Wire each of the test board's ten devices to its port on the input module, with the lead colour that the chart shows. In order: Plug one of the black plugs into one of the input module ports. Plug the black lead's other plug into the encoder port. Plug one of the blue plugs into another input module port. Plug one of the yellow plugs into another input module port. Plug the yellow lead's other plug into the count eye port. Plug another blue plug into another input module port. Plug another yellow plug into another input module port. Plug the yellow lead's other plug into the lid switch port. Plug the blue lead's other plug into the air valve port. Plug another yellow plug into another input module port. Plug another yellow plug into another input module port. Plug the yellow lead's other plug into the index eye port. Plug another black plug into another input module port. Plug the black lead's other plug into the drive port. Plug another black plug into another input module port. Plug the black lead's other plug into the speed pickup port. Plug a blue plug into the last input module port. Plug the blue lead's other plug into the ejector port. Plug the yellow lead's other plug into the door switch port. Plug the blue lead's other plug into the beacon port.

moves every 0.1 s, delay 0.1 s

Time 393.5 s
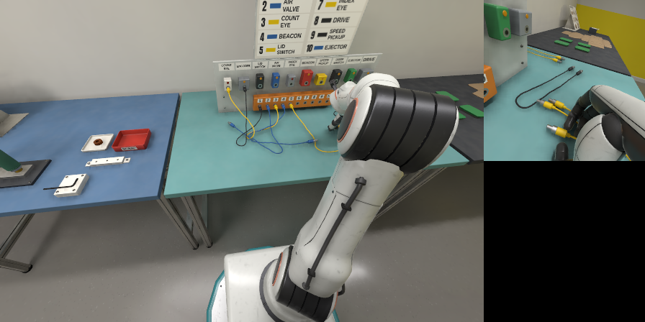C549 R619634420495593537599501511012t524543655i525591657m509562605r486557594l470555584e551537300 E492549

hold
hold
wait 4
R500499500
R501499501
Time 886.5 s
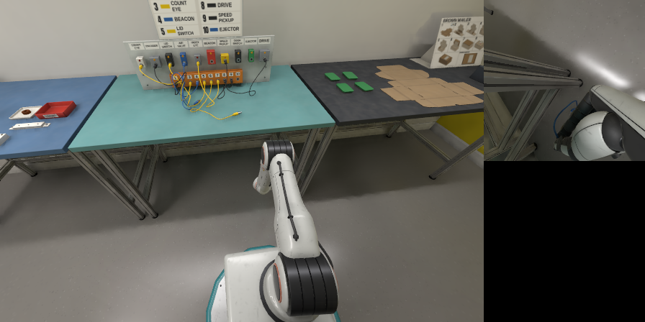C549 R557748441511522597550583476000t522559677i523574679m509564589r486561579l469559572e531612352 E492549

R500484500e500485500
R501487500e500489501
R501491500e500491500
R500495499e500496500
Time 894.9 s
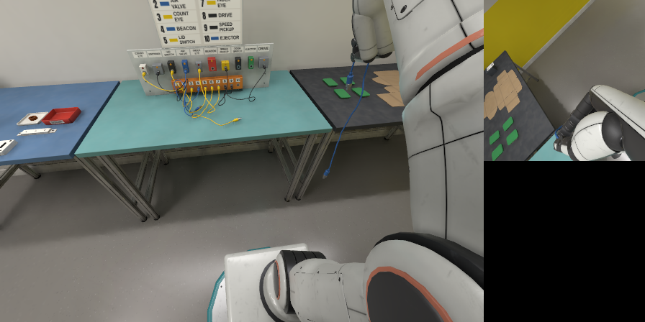C548 R575522373521548585566558451000t522559677i523574679m509564589r486561579l469559572e531527245 E492549

R503461486508505502500
R503466487507505502500
R503471489506504501500
R502478492505503501500
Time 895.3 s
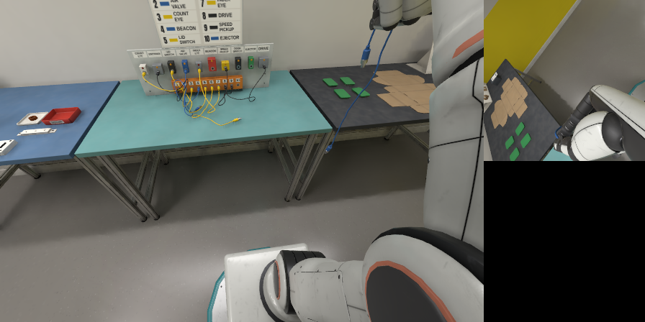C548 R576506367526540588561564453000t522559677i523574679m509564589r486561579l469559572e531527246 E492549

R501484494504502501500
R501492497
hold
hold
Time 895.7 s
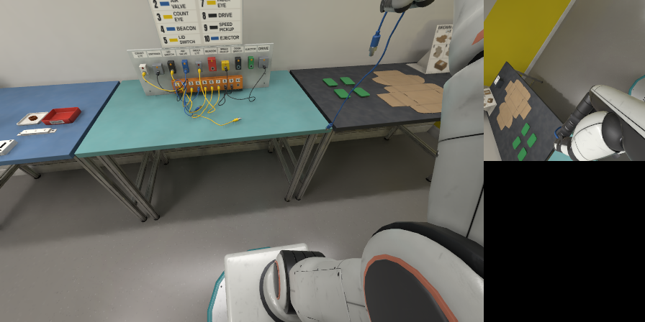C548 R576502365527537589560566455000t522559677i523574679m509564589r486561579l469559572e531527246 E492549

hold
hold
hold
hold
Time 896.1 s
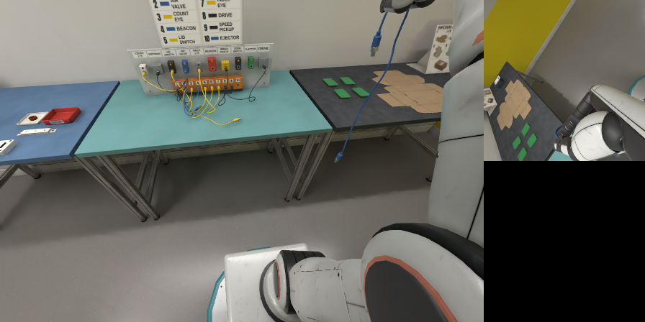C548 R576502365527537589560566455000t522559677i523574679m509564589r486561579l469559572e531527246 E492549

hold
hold
hold
hold
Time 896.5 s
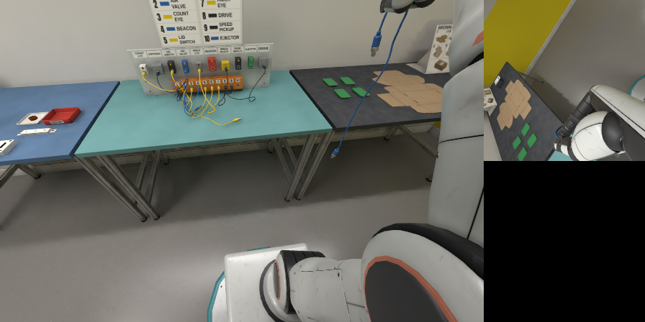C548 R576502365527537589560566455000t522559677i523574679m509564589r486561579l469559572e531527246 E492549

hold
hold
hold
hold
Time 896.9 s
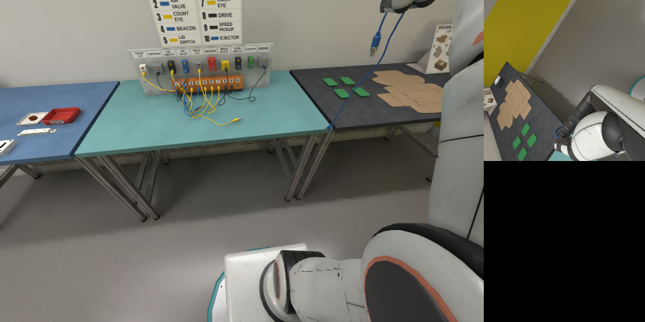C548 R576502365527537589560566455000t522559677i523574679m509564589r486561579l469559572e531527246 E492549

hold
hold
hold
hold
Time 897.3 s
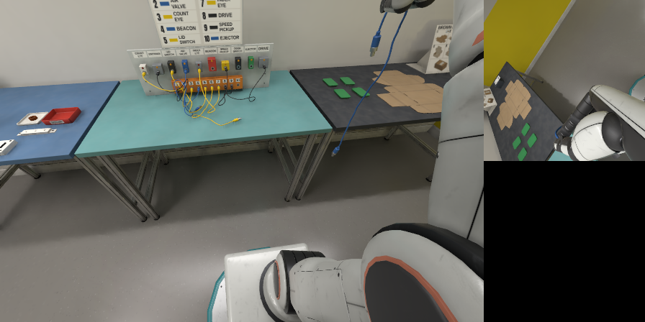C548 R576502365527537589560566455000t522559677i523574679m509564589r486561579l469559572e531527246 E492549

hold
hold
hold
hold
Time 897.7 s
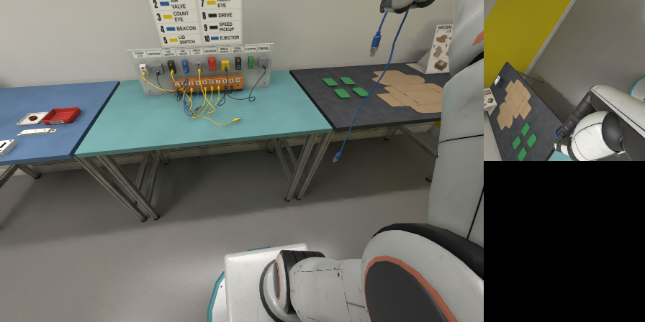C548 R576502365527537589560566455000t522559677i523574679m509564589r486561579l469559572e531527246 E492549

hold
hold
hold
hold
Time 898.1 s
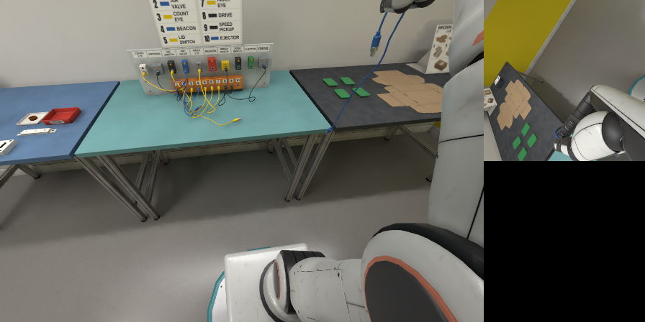C548 R576502365527537589560566455000t522559677i523574679m509564589r486561579l469559572e531527246 E492549

hold
hold
hold
hold
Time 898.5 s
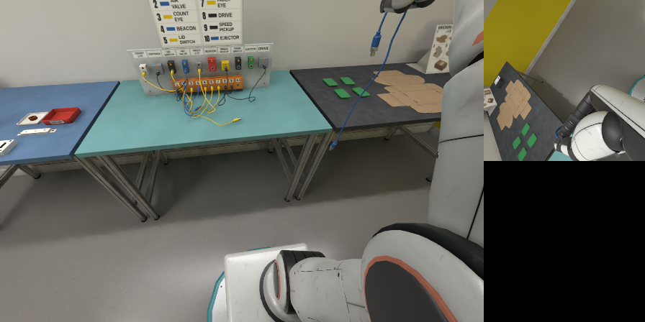C548 R576502365527537589560566455000t522559677i523574679m509564589r486561579l469559572e531527246 E492549

hold
hold
hold
hold
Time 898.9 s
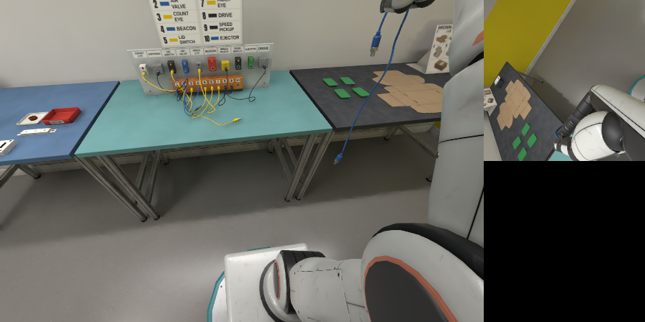C548 R576502365527537589560566455000t522559677i523574679m509564589r486561579l469559572e531527246 E492549

hold
hold
hold
hold
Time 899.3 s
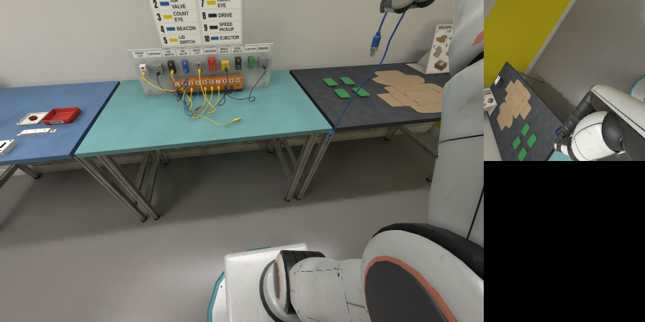C548 R576502365527537589560566455000t522559677i523574679m509564589r486561579l469559572e531527246 E492549

hold
hold
hold
hold
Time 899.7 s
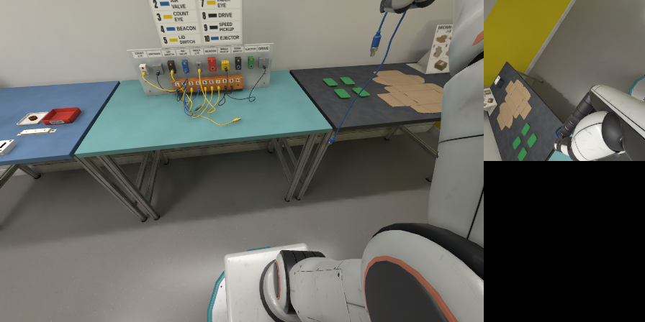C548 R576502365527537589560566455000t522559677i523574679m509564589r486561579l469559572e531527246 E492549

hold
hold
hold
hold
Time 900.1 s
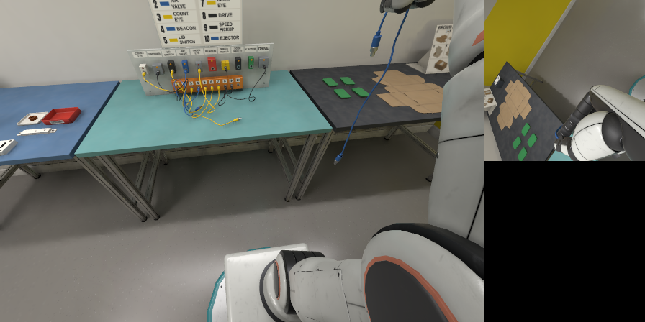C548 R576502365527537589560566455000t522559677i523574679m509564589r486561579l469559572e531527246 E492549

hold
hold
hold
hold
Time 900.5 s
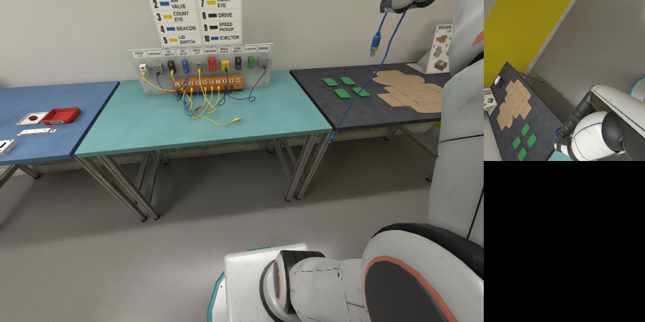C548 R576502365527537589560566455000t522559677i523574679m509564589r486561579l469559572e531527246 E492549

hold
hold
hold
hold
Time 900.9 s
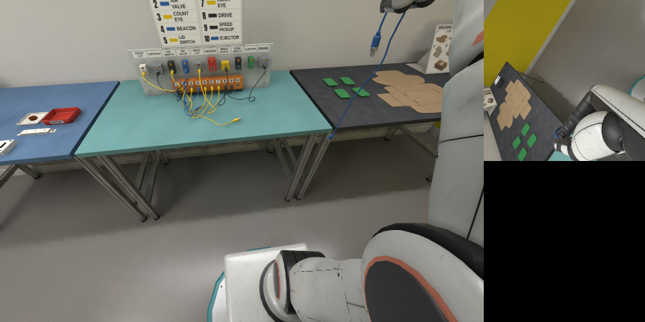C548 R576502365527537589560566455000t522559677i523574679m509564589r486561579l469559572e531527246 E492549

hold
hold
hold
hold
